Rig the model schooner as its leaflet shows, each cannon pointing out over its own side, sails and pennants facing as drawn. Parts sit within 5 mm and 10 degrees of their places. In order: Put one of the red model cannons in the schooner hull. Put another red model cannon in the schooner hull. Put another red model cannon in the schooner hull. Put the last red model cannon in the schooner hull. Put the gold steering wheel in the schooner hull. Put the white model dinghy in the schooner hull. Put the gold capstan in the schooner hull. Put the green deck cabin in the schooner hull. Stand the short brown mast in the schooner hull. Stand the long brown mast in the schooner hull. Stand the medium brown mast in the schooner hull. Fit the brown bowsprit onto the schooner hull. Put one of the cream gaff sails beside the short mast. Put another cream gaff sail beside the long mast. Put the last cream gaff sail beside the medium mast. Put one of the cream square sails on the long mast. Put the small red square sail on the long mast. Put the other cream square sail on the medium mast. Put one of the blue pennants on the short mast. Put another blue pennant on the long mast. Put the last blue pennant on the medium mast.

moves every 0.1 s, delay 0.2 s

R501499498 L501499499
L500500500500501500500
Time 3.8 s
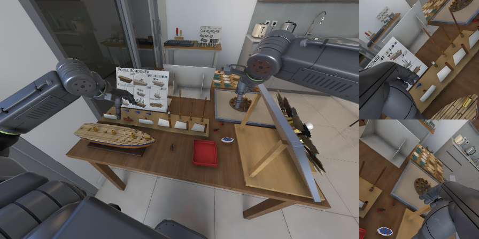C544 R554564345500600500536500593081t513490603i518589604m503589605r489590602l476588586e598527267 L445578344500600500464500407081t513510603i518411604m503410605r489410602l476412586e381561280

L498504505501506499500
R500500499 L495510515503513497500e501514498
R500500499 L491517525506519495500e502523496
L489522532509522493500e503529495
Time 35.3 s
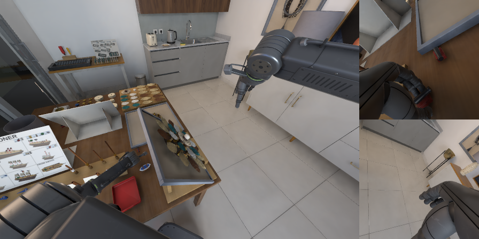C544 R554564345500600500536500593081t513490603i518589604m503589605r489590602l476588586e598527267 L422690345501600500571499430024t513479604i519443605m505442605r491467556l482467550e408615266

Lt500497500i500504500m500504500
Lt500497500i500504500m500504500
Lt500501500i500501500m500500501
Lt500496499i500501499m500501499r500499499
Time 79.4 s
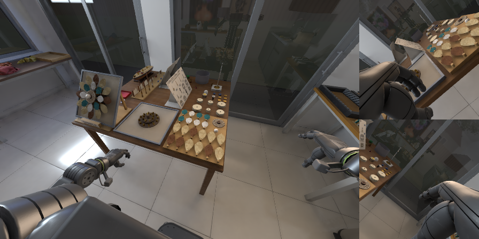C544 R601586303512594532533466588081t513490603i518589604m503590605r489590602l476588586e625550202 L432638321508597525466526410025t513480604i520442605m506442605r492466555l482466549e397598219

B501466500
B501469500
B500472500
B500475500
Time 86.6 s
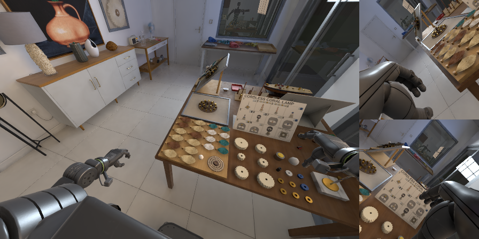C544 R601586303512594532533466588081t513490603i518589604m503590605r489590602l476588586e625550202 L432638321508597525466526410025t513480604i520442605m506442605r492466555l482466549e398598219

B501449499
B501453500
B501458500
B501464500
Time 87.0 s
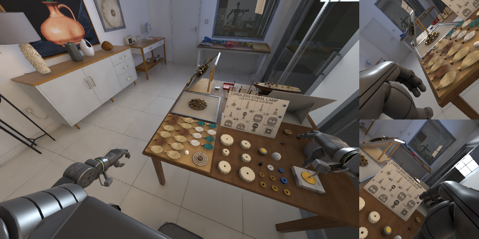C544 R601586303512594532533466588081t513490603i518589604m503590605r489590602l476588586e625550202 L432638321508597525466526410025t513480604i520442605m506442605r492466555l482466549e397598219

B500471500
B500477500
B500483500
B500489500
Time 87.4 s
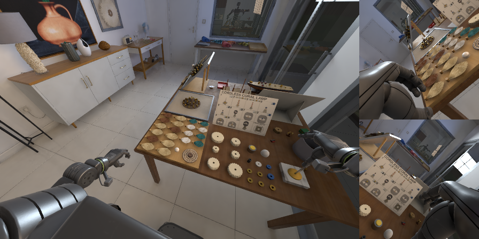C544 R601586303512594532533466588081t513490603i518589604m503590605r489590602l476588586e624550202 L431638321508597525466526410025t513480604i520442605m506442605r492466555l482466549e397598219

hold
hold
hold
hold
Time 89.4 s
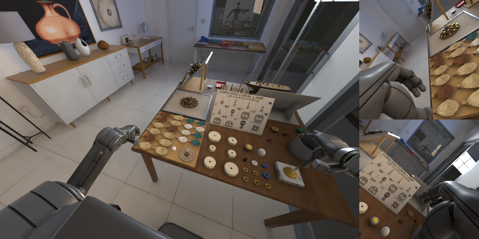C544 R601586303512594532533466588081t513490603i518589604m503590605r489590602l476588586e625550201 L444622346503598518502518402025t513480604i520442605m506442605r492466555l482466549e403614258

L506488515498492499500e481432547
L506490513498494499500e492446537
L508491512498494499500e499453534
L506491512498494499500e502456530
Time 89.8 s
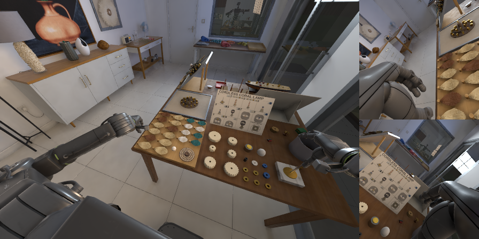C544 R601586303512594532533466588081t513490603i518589604m503590605r489590602l476588586e626550201 L449615354501599516515516402025t513480604i520442605m506442605r492466555l482466549e389586282

L505490513498494499500e505461527
L504491513499493499500e507462525
L505492515499493499500e511466525
L505493516498492499500e514468525
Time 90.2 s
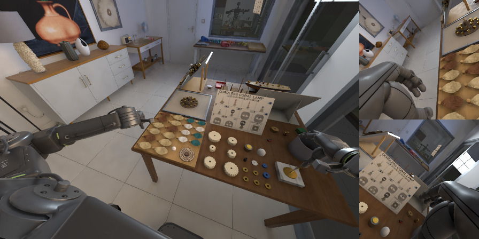C544 R601586303512594532533466588081t513490603i518589604m503590605r489590602l476588586e625550201 L451613359500599514522514403025t513480604i520442605m506442605r492466555l482466549e389571293

L506494517498492499500e517471525
L506494518498491500500e518473524
Re499497501 L507494518499491500500e520475523
Re500497500 L509497525498489500500e528477527
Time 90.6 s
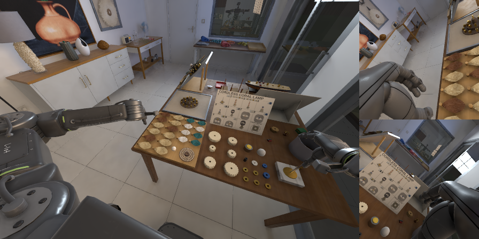C544 R601586302512594532533466588081t513490603i518589604m503590605r489590602l476588586e625550201 L453611364501599512531511406025t513480604i520442605m506442605r492466555l482466549e393560301

L513501536497484499500e538479533
L515509546496480499500e553482540
L516519551495477499500e562486540
L515527553495477499500e569492537
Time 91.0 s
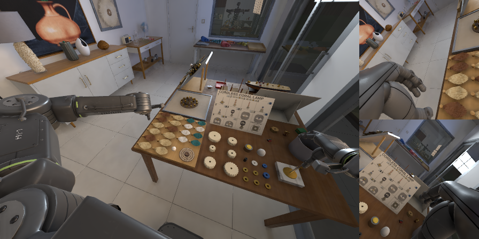C544 R601586302512594532533466588081t513490603i518589604m503590605r489590602l476588586e625549201 L456610373500600509544508410025t513480604i520442605m506442605r492466555l482466549e402552310

L514532552496477499500e574506533
L512531545497480499500e567517524
L510527534498484499500
L507519520499490499500
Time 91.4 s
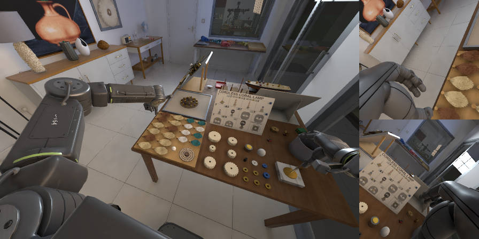C544 R601586302512594532533466588081t513490603i518589604m503590605r489590602l476588586e625549201 L461619390499600502566502425025t513480604i520442605m506442605r492466555l482466549e424549323

L503511509
L501505502
hold
hold
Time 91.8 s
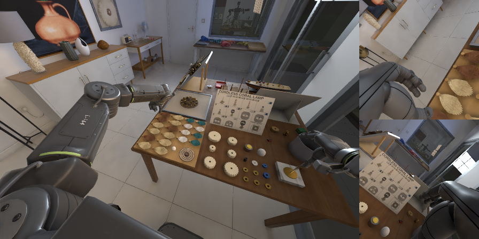C544 R601586302512594532533466588081t513490603i518589604m503590605r489590602l476588586e625549200 L464625400500600499577500436025t513480604i520442605m506442605r492466555l482466549e438555327

hold
hold
hold
L499499498
hold
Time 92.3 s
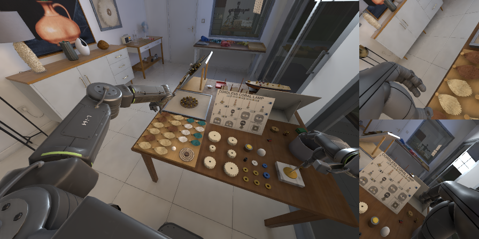C544 R601586302512594532533466588081t513490603i518589604m503590605r489590602l476588586e625549200 L464626400500600500577500436025t513480604i520442605m506442605r492466555l482466549e439556327

L499499498
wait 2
B501500499
B504498493
B509494483
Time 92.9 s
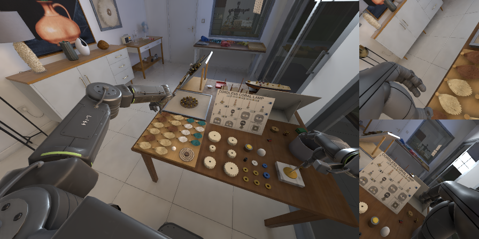C544 R601586302512594532533466588081t513490603i518589604m503590605r489590602l476588586e625549200 L464626400500600500577500436025t513480604i520442605m506442605r492466555l482466549e438555327

B516489471
B522485460
B528481451
B533477442
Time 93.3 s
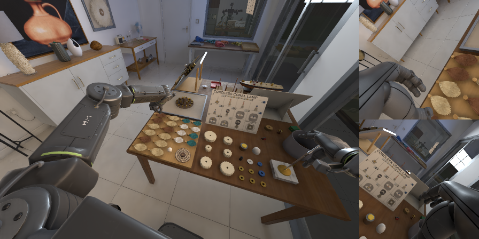C544 R602585303512594532533466588081t513490603i518589604m503590605r489590602l476588586e627549201 L465626400501600500577499436025t513480604i520442605m506442605r492466555l482466549e441556328

B536474435
B538472429
L500498497 B540471425
B542470423
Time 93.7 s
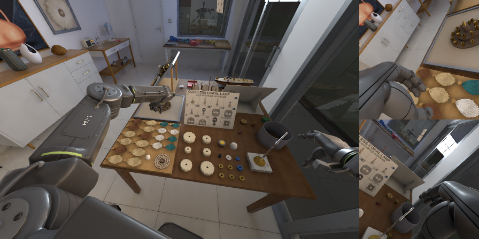C544 R601586302512594532533466588081t513490603i518589604m503590605r489590602l476588586e626549200 L464627400500600500577499436025t513480604i520442605m506442605r492466555l482466549e439556327

B542470423
B541470424
B539471427
B537474433
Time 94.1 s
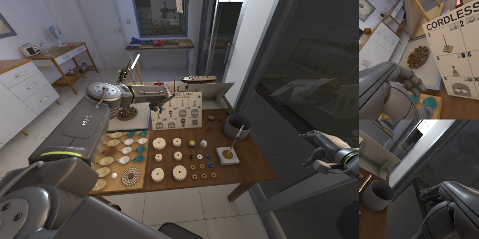C544 R601586302512594532533466588081t513490603i518589604m503590605r489590602l476588586e625549200 L464626400500600500577500436025t513480604i520442605m506442605r492466555l482466549e439555327

B533477440
B529480448
B524484457
B518488467
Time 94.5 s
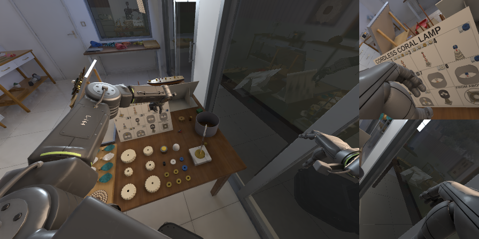C544 R601586302512594532533466588081t513490603i518589604m503590605r489590602l476588586e624549199 L463626399500600500577500436025t513480604i520442605m506442605r492466555l482466549e437555326

B511492478
B505496490
hold
hold
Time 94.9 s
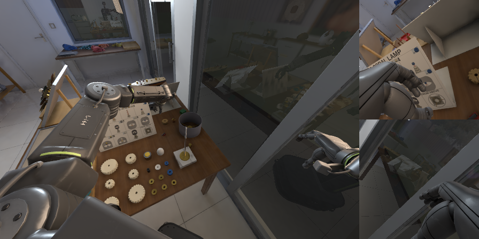C544 R601586302512594532533466588081t513490603i518589604m503590605r489590602l476588586e624549199 L463626399500600500577500436025t513480604i520442605m506442605r492466555l482466549e437555326

hold
hold
hold
hold
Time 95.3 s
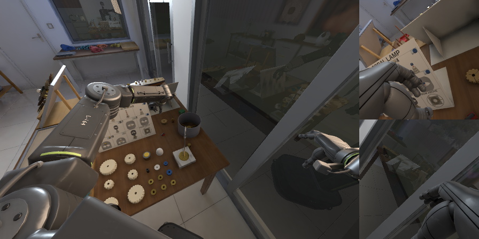C544 R601586302512594532533466588081t513490603i518589604m503590605r489590602l476588586e626549201 L464626400500600500577500436025t513480604i520442605m506442605r492466555l482466549e439555327

hold
hold
hold
hold
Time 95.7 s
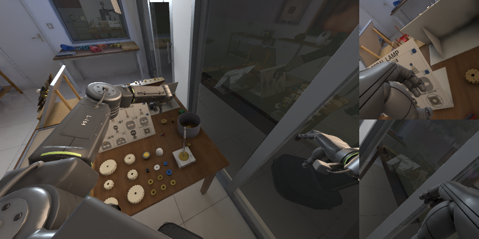C544 R601586302512594532533466588081t513490603i518589604m503590605r489590602l476588586e625549200 L464626400500600500577500436025t513480604i520442605m506442605r492466555l482466549e438555327

hold
L500500499
R499503499e500503502 L499503499e502505500
R499509499e500509502 L499509499e502511500
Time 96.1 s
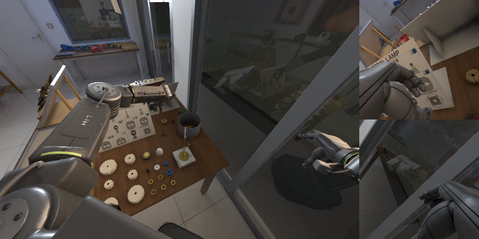C544 R601586302512594532533466588081t513490603i518589604m503590605r489590602l476588586e625549200 L464626400500600500577500436025t513480604i520442605m506442605r492466555l482466549e438556327

R499516499e500516502 L499516499e502518500
R499522499e500523501 L499522499e502524500
R499528499e500527501 L499528499e502529500
R499533499e500530502 L499533499e503533500
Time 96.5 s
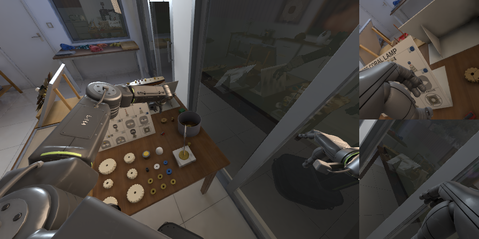C544 R601586302512594532533466588081t513490603i518589604m503590605r489590602l476588586e625548201 L464626400500600500577500436025t513480604i520442605m506442605r492466555l482466549e439554327

R500535499e500530502 L500534499e503534500
R500532499e500529502 L500531499e503533500
R499528499e500528501 L500529498e502530500
R499528499e500528502 L499529498e502530500
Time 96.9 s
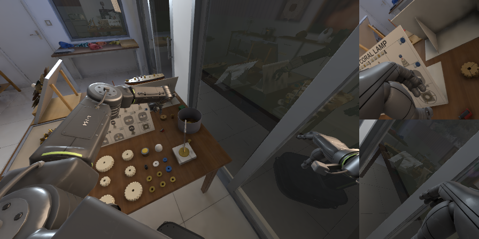C544 R601587302512594532533466588081t513490603i518589604m503590605r489590602l476588586e625548201 L464628400500600500577500436025t513480604i520442605m506442605r492466555l482466549e439555327

R499528499e500528502 L499529498e502530500
R499528499e500528502 L499528499e502530500
R499527499e500528501 L499527499e502529500
R499528499e500528501 L499527499e502530500
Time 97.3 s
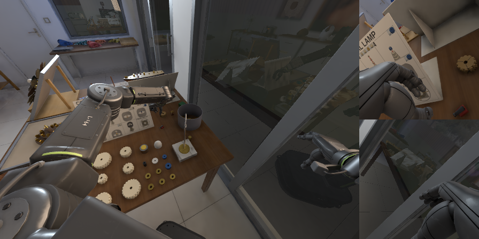C544 R601588302512594532533466588081t513490603i518589604m503590605r489590602l476588586e625548201 L464628400500600500577500436025t513480604i520442605m506442605r492466555l482466549e439555327

R499528499e500528501 L499528499e502530500
R500528499e500528501 L499528499e502530500
R500528499e500528501 L500528499e502530500
R500528499e500528501 L500528499e502530500
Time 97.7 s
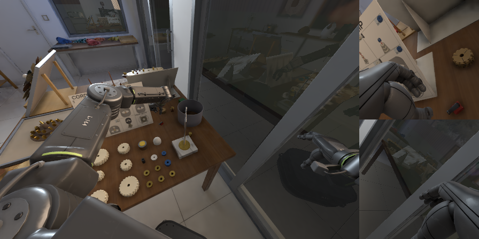C544 R601587302512594532533466588081t513490603i518589604m503590605r489590602l476588586e625549201 L464628400500600500577500436025t513480604i520442605m506442605r492466555l482466549e439556327

R499527499e500528502 L500527499e502530500
R499524499e500528501 L499524499e501528500
R499519499e500525501 L499519499e500524500
R499513499e500517501 L499513499e500518499
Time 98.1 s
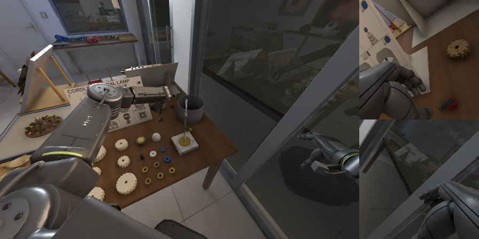C544 R601587302512594532533466588081t513490603i518589604m503590605r489590602l476588586e625548201 L464628400500600500577500436025t513480604i520442605m506442605r492466555l482466549e439555327

Le501509500
hold
hold
L497499499500499500500t500502500i500498500m499498500
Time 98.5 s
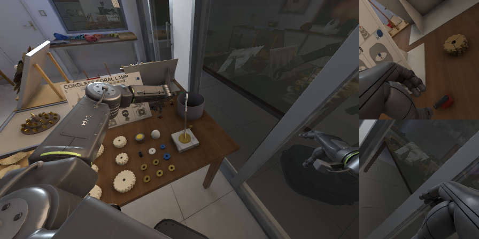C544 R601586302512594532533466588081t513490603i518589604m503590605r489590602l476588586e625549201 L464626400500600500577500436025t513480604i520442605m506442605r492466555l482466549e438555327

L494499499t500503500i500497500m499496500
L494505499m500497500
L495511498500499500500
L497511498
L499506499
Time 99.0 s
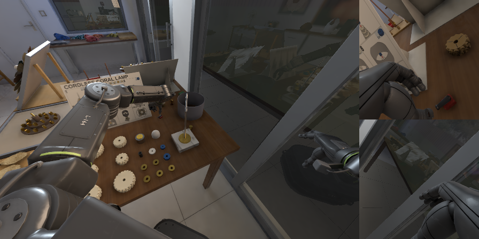C544 R601586302512594532533466588081t513490603i518589604m503590605r489590602l476588586e625549201 L462626400500600500577500437030t513482604i520439605m505439605r492466555l482466549e438556327

hold
hold
hold
L503506503
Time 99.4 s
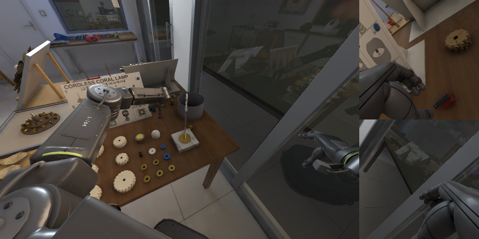C544 R601586302512594532533466588081t513490603i518589604m503590605r489590602l476588586e625549201 L462629400500600500578500437031t513482604i520439605m506439605r492466555l482466549e438557327

L507514508501499500500
L509520510
L509523508
L506522504
L503520502
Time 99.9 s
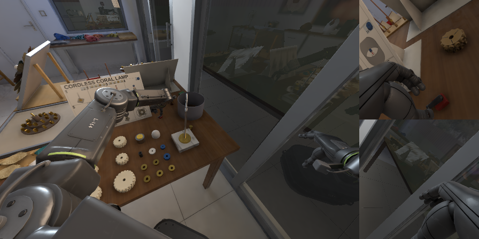C544 R601586302512594532533466588081t513490603i518589604m503590605r489590602l476588586e625549201 L464632402500600500578500437031t513482604i520439605m506439605r492466555l482466549e443561328

L500513500
hold
hold
hold
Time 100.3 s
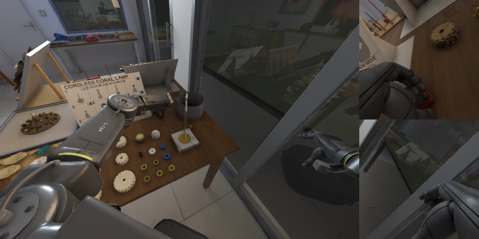C544 R601586302512594532533466588081t513490603i518589604m503590605r489590602l476588586e625549201 L465640403500600500578500438031t513482604i520439605m506439605r492466555l482466549e449567327

hold
L500500499t500496500i500505500m500505500l501501501
L500500500
Lt500496500i500505500m500505500
Lt500496500i500505500m500505500
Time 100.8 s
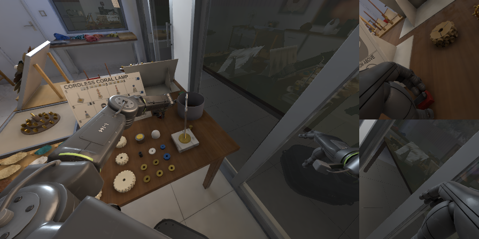C544 R601586302512594532533466588081t513490603i518589604m503590605r489590602l476588586e625549201 L465641403500600500578500438031t513482604i520439605m506439605r492466555l482466549e449567327

L500499499i500505500m500505500
Lt500497500i500505500m500505500
Lt500497500i500505500m500505500
Lt499500500i500501500m500501500
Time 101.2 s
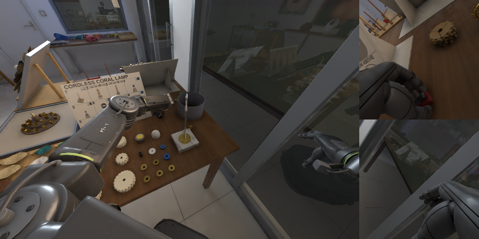C544 R601586302512594532533466588081t513490603i518589604m503590605r489590602l476588586e625549201 L466641404500600500578500438018t513477604i520447605m506447605r492466555l482467550e449567327

Lt500495499i499502499m500502499
Lt501490497i499504498m499504497r500500497l500500498
Lt501488496
Lt501488497i499505499m500505498l501500498
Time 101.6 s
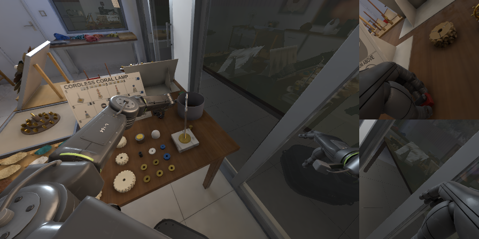C544 R601586302512594532533466588081t513490603i518589604m503590605r489590602l476588586e625549201 L466641404500600500578500438016t513477605i520449606m506449606r492466555l482467550e449567327

Li499506498r500500498l501500498
Lm500506498r500500498
Lt501490497r500500498l500500498
hold
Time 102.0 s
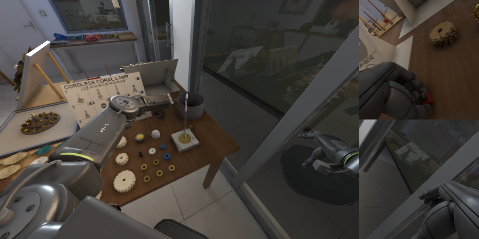C544 R601586302512594532533466588081t513490603i518589604m503590605r489590602l476588586e625549201 L466641404500600500578500438014t513475604i520449606m505449605r492466552l483467548e449567327

Lt501489497r500500498l500500498
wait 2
R501488500 L499490499t501485495i499507498m499507497r500499498l500499499
R502475501 L499479498t501484495
R503459503 L499465499i499508498m499508497e490477503
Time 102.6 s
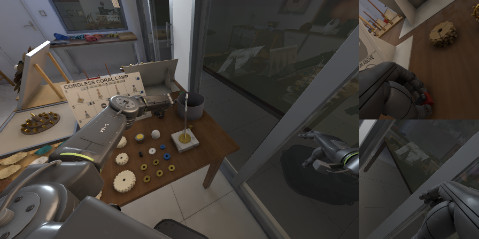C544 R601586302512594532533466588081t513490603i518589604m503590605r489590602l476588586e625549201 L466641404500600500578500438014t513476604i520449605m506449605r492466549l482467545e449567327

R503447505 L499454499i498508497r499499499l500499499e488470502
R503439507 L500448500
R502435508 L500447499
R500435507 L500455499
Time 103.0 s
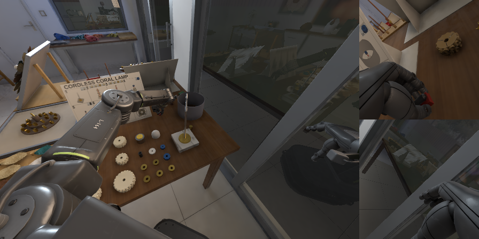C544 R602575303512594532533466588081t513490603i518589604m503590605r489590602l476588586e625547201 L466631404500600501578500438013t513475604i520450605m505450605r492465548l482466543e446560328

R499435505 L499465499e500477500
R498435502e494470513 L499479499
R497434500
R497434498 L499496499
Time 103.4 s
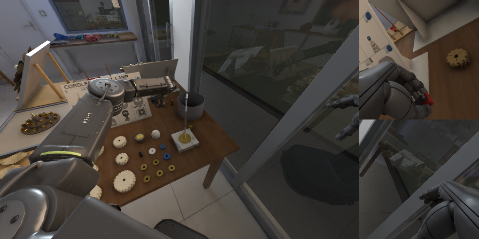C544 R603553306512594532533466588081t513490603i518589604m503590605r489590602l476588586e624538206 L466615404500600501578500438013t513475604i519450605m505450605r491465547l482465543e442551328

R496434496
R495435494e488467509
R495435492e485464506
R496436490e484465505
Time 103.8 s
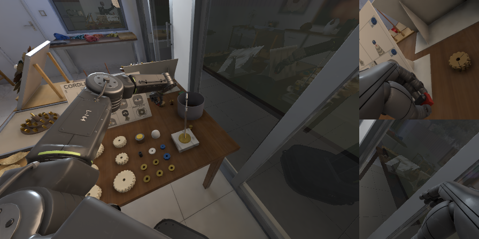C544 R602530306512594532533466588081t513490603i518589604m503590605r489590602l476588586e622528210 L466612404500600500578500438013t513475604i519450605m505450605r491465547l482465543e442548327

R497439489e483467505
R498449491e484472503
R499461494e486477501
R500477496
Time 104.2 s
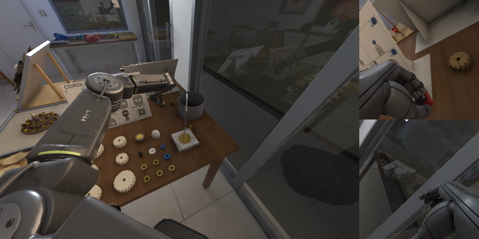C544 R601508303512594532533466588081t513490603i518589604m503590605r489590602l476588586e617516212 L466613404500600500578500438013t513475604i519450605m505450605r491465547l482465543e443549328

hold
hold
hold
hold
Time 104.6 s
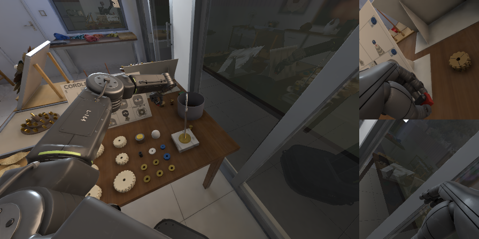C544 R601499302512594532533466588081t513490603i518589604m503590605r489590602l476588586e613510212 L466613404500600500578500438013t513475604i519450605m505450605r491465547l482465543e443549328

hold
R499499499
hold
Rr500499500
Ri501500500m501500500r500483501l501493503
Ri502500500r501456489l503469505
Rm502500500r502448464l506449488
Rr502466456l505455464
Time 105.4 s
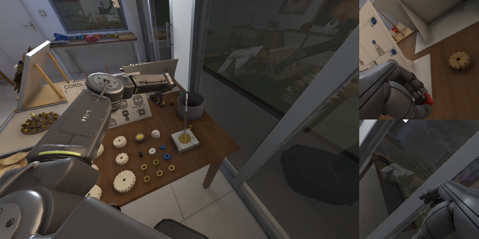C544 R601498302512594532533466588081t513490603i518589604m504590605r489585603l477586587e613510212 L466613404500600500578500438013t513475604i519450605m505450605r491465547l482465543e443549327

Rr501489467l504479461
Rl500498477
Rl500501495
Rr500500498l500500498
